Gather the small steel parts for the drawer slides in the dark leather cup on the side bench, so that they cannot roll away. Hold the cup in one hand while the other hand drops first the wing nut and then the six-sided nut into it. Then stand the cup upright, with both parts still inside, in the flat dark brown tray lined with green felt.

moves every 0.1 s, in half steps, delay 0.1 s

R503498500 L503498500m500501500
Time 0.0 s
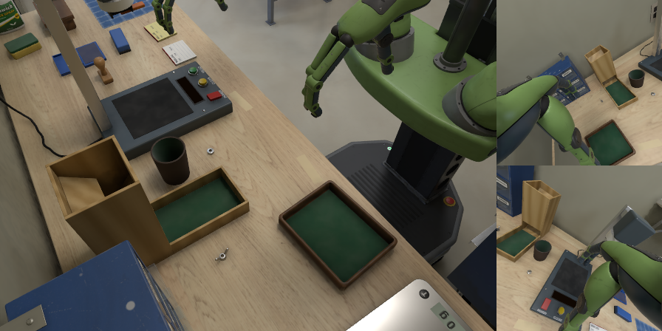C553 R466618444500600500415500447118t515472641i523610644m506610644e552544527 L533593354500600500585500553118t515527641i523390644m506390644e650541380

R515506505 L492510497500502500500t500499500
R533518511 L478526490498506501500t500496502i500503501m500502500
R554538514 L459548480500512503500t500498501i500503500m500503500
R567556514 L444566474500516503500t500494501i500508500m500508500
R558564500492504499500 L433576468500518503500t500490501i500510499m500512500
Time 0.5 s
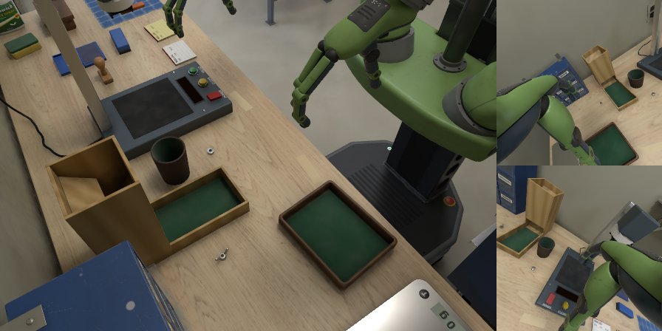C553 R472623446500600500415500447118t515472641i523610644m506610644e554543529 L527599352499600500587500549117t515525642i523393644m506393644e647542379

R535562486479508497500 L429582466500520503500t500490503i500511500m500512500
R506552474468514496500 L428584465498522504500t500488501i500512500m500512500
R486542465464516494500 L428586465498522504500t500490500i500512500m500512500
R473532460462516496500 L427584467498520504500t500490500i500512500m500512500
R466526458462516496500 L427584467500520506500t500496500i500512500m500512500
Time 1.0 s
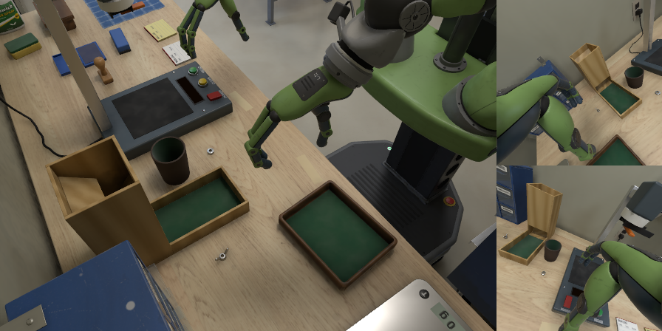C553 R476636440501598481411493455118t515472641i523610644m506610644e555543530 L510618344498600500594502534080t515507645i523412644m506413644e630546373

R472520464469514498500 L440570473500518506500t500499497i500512500m500512500
R482512476479510497500 L462548480t500495499i500511500m500510500
R491504487487506498500 L480526488500506503500t500493501i500505500m500505500
R494502492492504499500 L486518493500504503500t500489502i500503500m500503500
R492502491492504499500 L486518493498506501500t500489501
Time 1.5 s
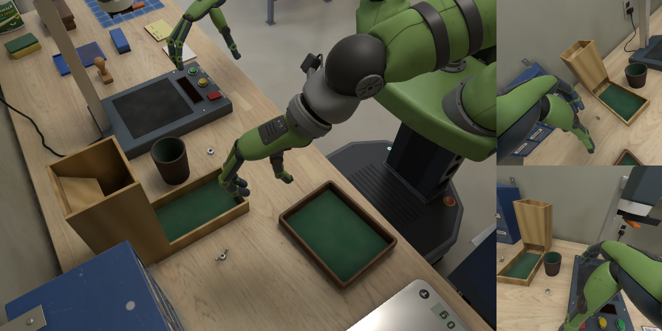C553 R470639433501593463407487465118t515472641i523610644m506610644e550544525 L499631339496600500597504524059t515501645i523428644m506428644e618553365

R492504491492504499500 L485518492t500494501m500501500
R497508490490502498500 L487518490500504500500t500499500i500503499m500502499
R498510491493502498500e506494461 L488516492501504502500t500498500i500501500m501500500
R495506491492504499500e514490449 L487516490501506502500t500499500m500501500
R489504483486508499500e519490426 L474532485500508503500t500495501i500502500m500501500
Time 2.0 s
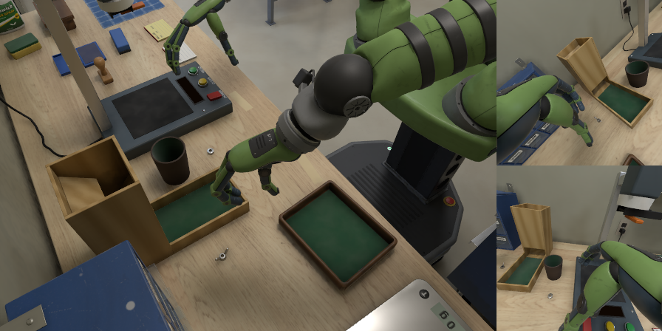C553 R469641430502590457406487468118t515472641i523610644m506610644e549544520 L496635337495600500598505521048t515493646i523430644m506430643e614556363

R477510473476514500500e508496411 L456556477498514501500t500498500i500499500m500499500
R467520465469518498500e495506402 L440576470500518503500t500498500i500501500m499500500
R459524461466520497500e482516399 L432588466498520504500i500498500m500499500
R459528459463520497500 L439594468498520504500i500499500
R464528457462520496500 L448596473498520504500
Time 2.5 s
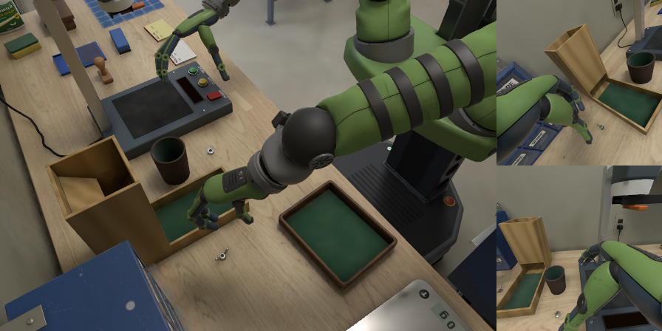C553 R462644422498579439403483482118t515472641i523610644m506610644e550544502 L484650331494600500599506509045t515490646i523430644m506429643e604568354

R468534456462522496500 L461596478498520504500
R471536457462522496500 L474590485498518504500
R475542455462522496500 L486578493500512503500
R478544459462522496500 L496564498
R483546462465522496500e467556412 L500544503
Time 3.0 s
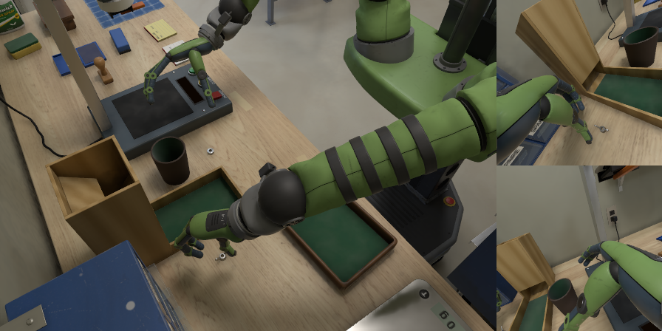C553 R454652410489559420401485503118t515472641i523610644m506610644e542551482 L476671327492600500600508495046t515490646i523429644m506429643e595586344

R487544466469520498500e474556420 L501522504
R491542471477514498500e477552433 L503506503
R491540474486508499500
R494530481
R498516489497502500500
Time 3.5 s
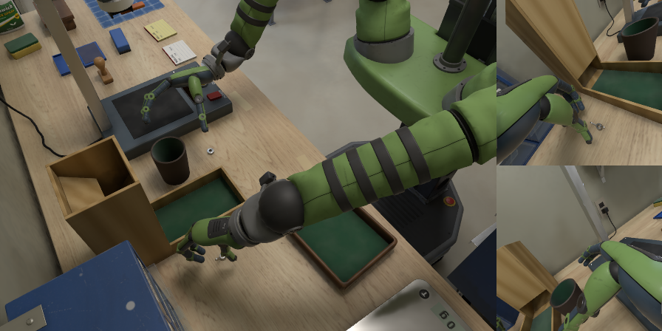C553 R450661402480543412402489517118t515472641i523610644m506610644e536563466 L476675327492600500600508495046t515490646i523429644m506429643e594589343

hold
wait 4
R501496504 L503496503
hold
hold
hold
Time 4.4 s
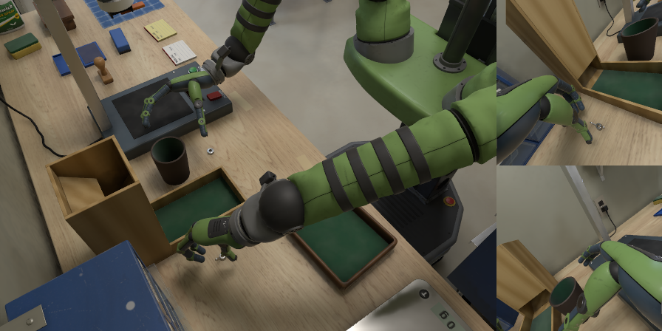C553 R450662401479542412402489518118t515472641i523610644m506610644e535565464 L476675327492600500600508495046t515490646i523429644m506429643e594588343

R494512481 L500506506t499498500i500502500m500502500
R489526462 L498516510i500501500m500501500
R484538445 L496528511t500495501i500503500m500501500
R483538441 L498532510t500496500i500504500m500504500
R487530448 L499528508t500496500i500505500
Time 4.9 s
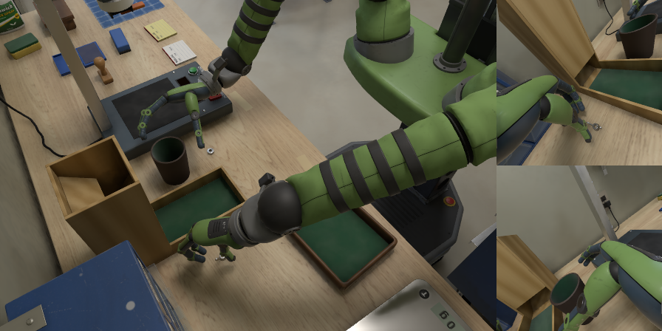C553 R448667394480543412402489517118t515472641i523610644m506610644e534569459 L476679329492600501600508495040t515486647i523431644m506430643e593589343

R491520458t500503501i500497500m500497500e497534463 L500522506t500496499i500505500m500504500
R494512471t500508502i500492500m500492500 L501516504t500499500i500501500m500500501
R496506480t500510502i500488500m500488500 L503514503t500495501i500503500m500502500
R498504489t500510503i500488500m500488500 L503510503t500499500i500501500m500501500
R498500491t500511501i500488500m500488500 L500506503t500495500i500502499
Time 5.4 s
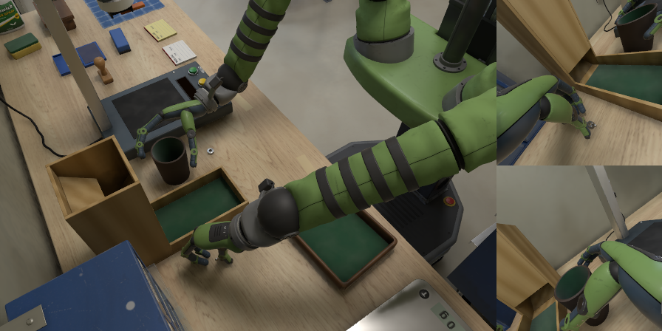C553 R445671386480543412402489517104t515481643i523600644m506600644e533576452 L476684329492600500600508495029t515480647i523437644m506435644e591592343

R499500493t500510500i500488500m500488500 L500502503t500500499i500502500m500502500
R499502496i500488500m500488500 L500502503t500496500i500504501m500505500
Rt500505500i500488500m500488500 Lt500495500i500503501m500505500
Rt500501498i500488500m500488500 L501500502t500495500i500505500m500505500
Rt500502502i500498500m500499500 Lt500495500i500506500m500505500
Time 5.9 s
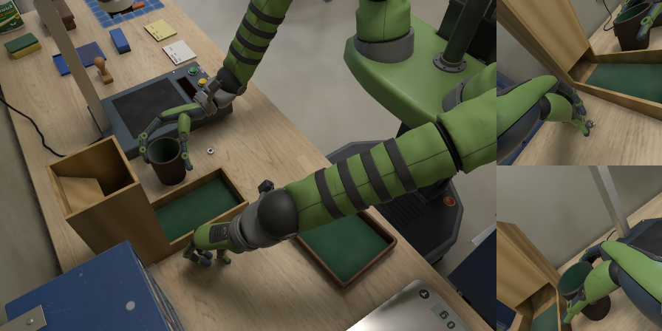C553 R445672385479542412402489518086t515485642i523586644m506586645e532577451 L475685329492600500600508495021t515476647i523441644m506440644e591592343

Rt500509506i499495499m500498499 Lt500495500i500506500m500505500
Rt501514505i499494498m500498498 Lt500495500i500506500m500505500
Ri499493499m500497499 Lt500495500i500506500m500505500
Rt500507501m500496499 Li500506500m500505500
Lt500496500i500506500m500505500
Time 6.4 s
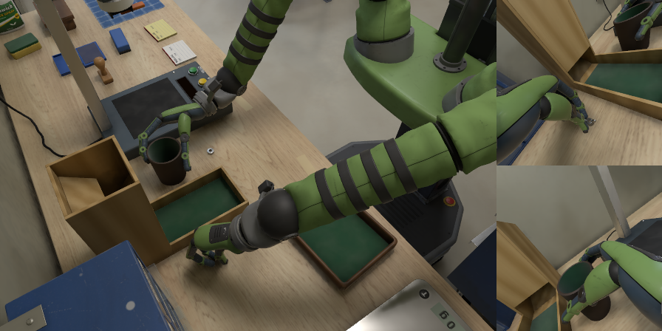C553 R445672385479543412402489518081t515489646i523585644m506585644e532577451 L475685329492600500600508495006t515471646i523451644m506448644e591592342

Lt500496499m500505500
Li500500499m500505500
Lt501499500i499503498m500500499
R501494502 L501494502t501497500i498506497m500500499
R504480499 L501478502t501493500i498509496m500500498
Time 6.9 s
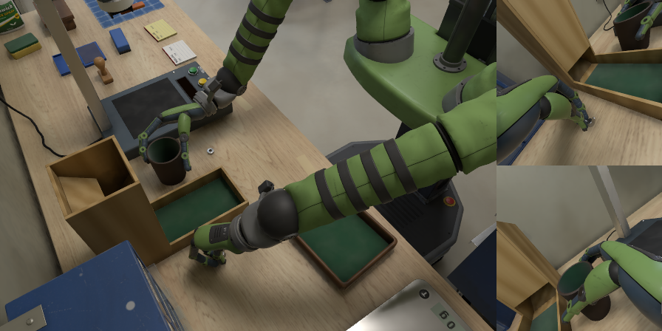C553 R445672385479542412402489518081t515489646i523585644m506585644e532577451 L475685329492600500600508495000t515468646i524454644m506454643e591592342

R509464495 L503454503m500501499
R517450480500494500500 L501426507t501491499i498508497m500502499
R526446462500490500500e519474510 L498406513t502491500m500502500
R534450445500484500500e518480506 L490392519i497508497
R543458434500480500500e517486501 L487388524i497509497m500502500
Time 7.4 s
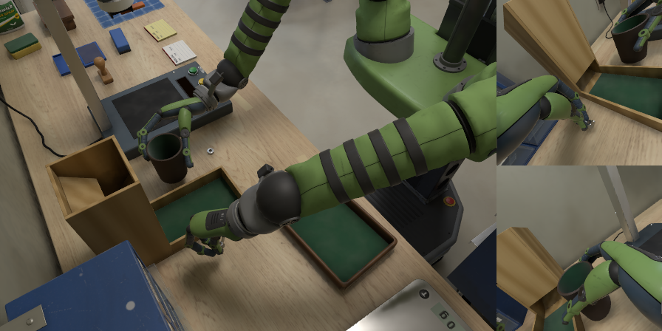C553 R448664380483543411402489514081t515489646i523585644m506585644e535572454 L475671331492600500600508495000t514466646i524455644m506455642e593587345

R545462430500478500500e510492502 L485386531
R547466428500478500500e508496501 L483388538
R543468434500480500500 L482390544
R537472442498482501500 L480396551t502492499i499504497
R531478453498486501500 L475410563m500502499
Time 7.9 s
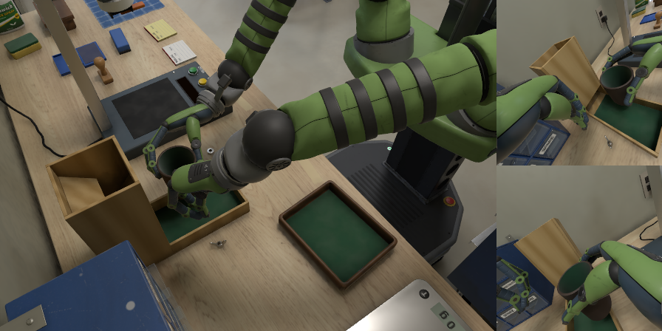C553 R459656364498543410401489497081t515489646i523585644m506585644e539570454 L471646338492600500600508495000t514465646i523458644m506455643e594577352

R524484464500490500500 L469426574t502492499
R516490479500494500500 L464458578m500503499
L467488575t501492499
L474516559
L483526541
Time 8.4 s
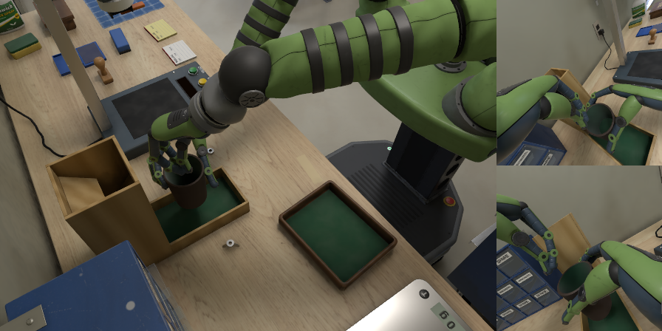C553 R463654357503543410401489491081t515489646i523585644m506585644e539569454 L464636354492600500600508495000t514465646i523457644m506455643e589573362

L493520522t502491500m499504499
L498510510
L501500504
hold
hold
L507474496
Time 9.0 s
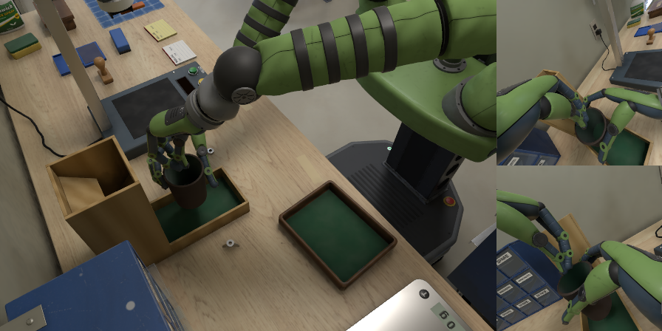C553 R463654357503542410401489491081t515489646i523585644m506585644e539569454 L462639358492600500600508495000t514464646i523457644m506455644e586574364

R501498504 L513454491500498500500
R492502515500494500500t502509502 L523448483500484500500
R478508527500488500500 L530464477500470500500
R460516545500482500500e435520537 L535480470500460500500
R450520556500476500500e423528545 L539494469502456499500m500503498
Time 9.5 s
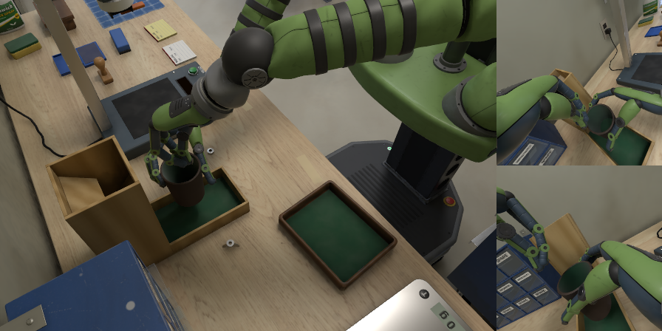C553 R461655360507543410401489487081t516489646i523585644m506585644e535570456 L466632354492600500599508507000t514464646i523457644m506456644e590569366

R442522565500472500500e416534553 L541508468502456499500t501496500i499501499m500500499
R441524569500470500500e416542553 L539518469502456499500t501499500i500498500m500498500
R444522567500472500500e427544547 L536526472500456497500t501508500i501490500m500491500
R450520561499474498500t499510502e438546535 L532532476499454498500t501504500i500495500m500496500
R459514548499480498500 L527540479499454498500t501508500i500492500m500493500
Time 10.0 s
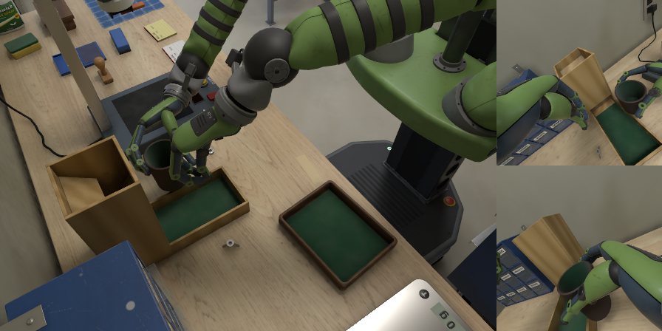C553 R449660374526543413406489467082t516489645i523585644m506585644e519577468 L474635347493600499591507541003t515468646i524450644m506450643e594561375

R469510537500484500500 L523544483499454498500t500503500i499497500m500498500
R483506520 L520548483500456497500t500508500i500493500m500492500e467508544
L518548484502456499500t500503500i500498500m500498500e463512542
R501498502 L518550484502454499500t500507500i500494500m500493500e460518542
L515550487499454498500t500511500i500490500m500490500
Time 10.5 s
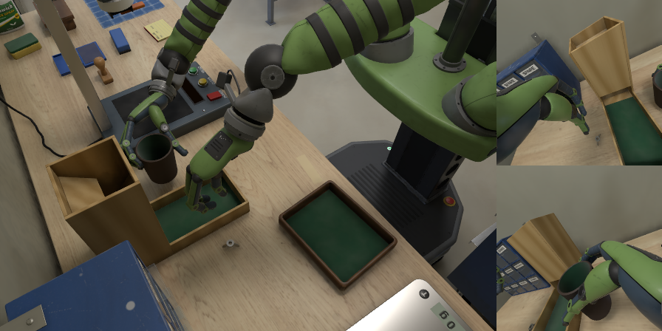C553 R444663380534543416410489458083t515488645i523586644m506586644e512583471 L479646342495600498571505570016t515474646i523443644m506443643e590560386

L514550488499454498500t500515500i500487500m500487500
L512550490499456498500
L514552488502456499500
L513552491502456499500
Rt502511503 L513552491502456499500
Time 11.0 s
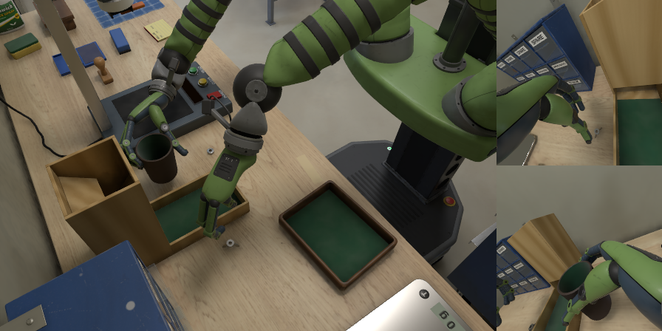C553 R444663380533543416410489458083t515488645i523586644m506586644e512583471 L482658339497600497542504591045t515490646i523430644m506429644e580565396

L512550495499456498500
L509548495499458498500
L507544496499464498500
L509542495502474499500
L509538498502486499500
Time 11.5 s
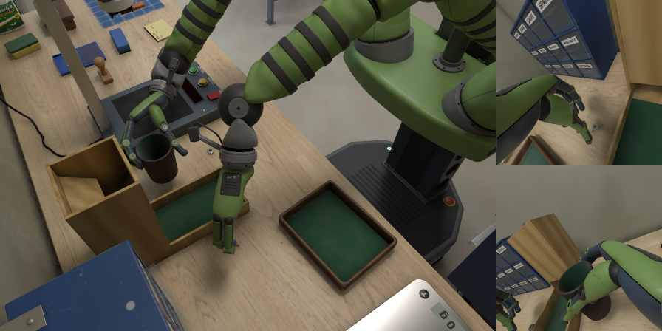C553 R444663380533543416410489458082t516489645i523586644m506586644e512583471 L484669338499600496511504599045t515490646i523430644m506429644e571575401

Rt499510503i500491499 L506526498500494500500
hold
hold
hold
hold
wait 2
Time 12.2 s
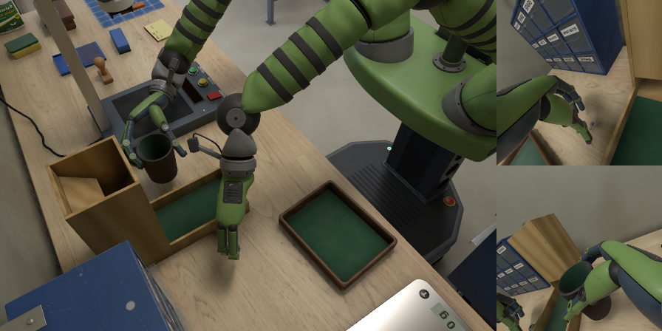C553 R444663380533543416410489458079t515491647i523585644m506585644e512583471 L485674337500600497507503600045t515490646i523430644m506429644e568578402

R503496497
Rt501507501i499491499
hold
hold
L497506500t500498500i500503500m500502500
L493516498t500496500i500505500m500505500
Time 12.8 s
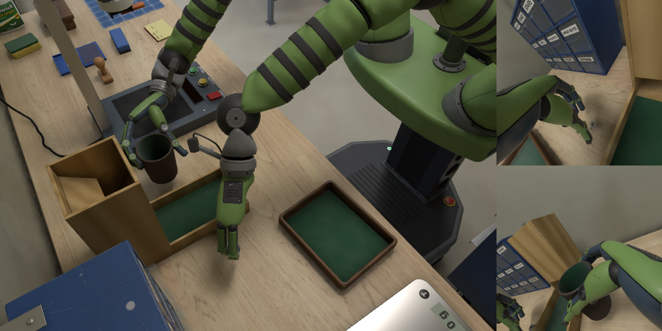C553 R444663380533543416410489458082t515489645i523585644m506585644e512583471 L485674337500600497507503600045t515490646i523430644m506429644e568578402

L490526498t500496500i500505500
L493530498t500495500i500504500m500505500
L497528500t500495500
L501526502i500502500m500501500
L501518502i500501500m500501500
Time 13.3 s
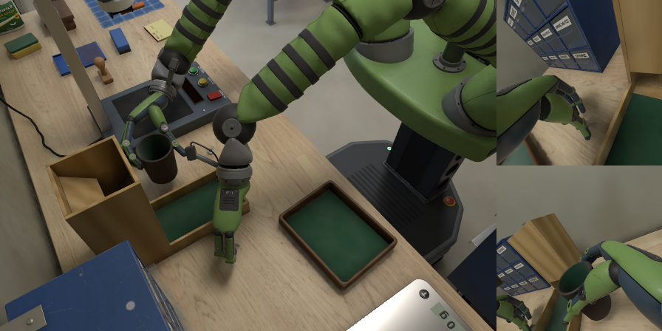C553 R444663380533543416410489458082t515489645i523585644m506585644e512583471 L483680337500600497507503600031t515483647i523436644m506436644e565582401

L503512500
L503508500
L503508500t500497500i500503500m500502500
Lt500495500i500505500m500505500
L502504499t500495500i500505500
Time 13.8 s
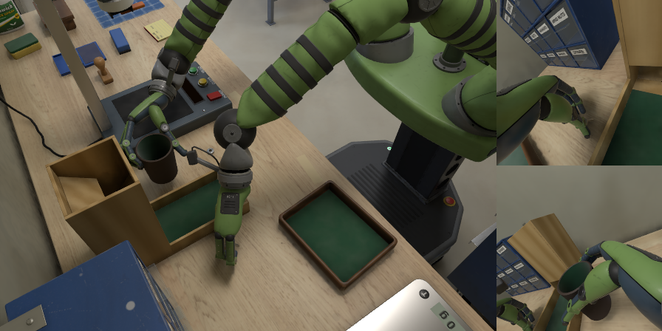C553 R444663380533543416410489458082t515489645i523585644m506585644e512583471 L483683337500600497507503600027t515480647i523439644m506438644e564584401

Lt500495500i500505500m501505500
L503500500t500495500i500505500m501505500
Lt500495500i500505500m500505500
Lt500496500i500505500m500505500
Lt500496499i500505500m500505500
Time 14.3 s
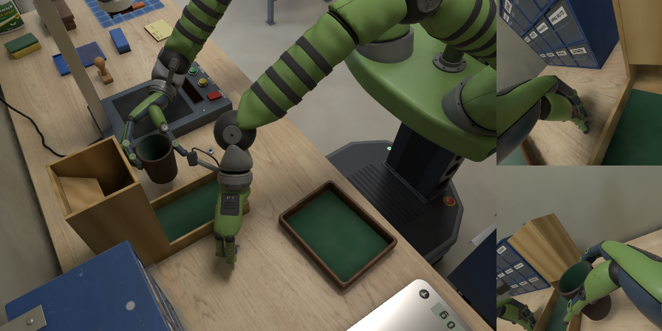C553 R444663380533543416410489458082t515489645i523585644m506585644e512583471 L483684337500600497507503600011t515473647i523446644m506446644e564584401

Lt499500500i500501500m500500499
Lt500496500i499502499m500500499
Lt500492500i498504497m500502498
Lt501490500i499505497
Lt501493500i499504498
